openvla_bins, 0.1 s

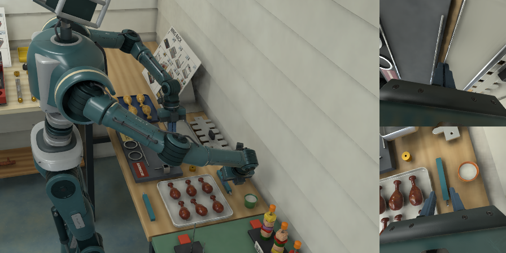R 148 204 1793, -24 44 87, 95 -9 31, 34. L -74 39 1988, 0 94 34, 94 -12 33, 2. Base. Camera 1209, 9 -82 -56

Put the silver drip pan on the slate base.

128 128 128 128 128 128 78 112 124 115 128 128 128 0 128 128 128
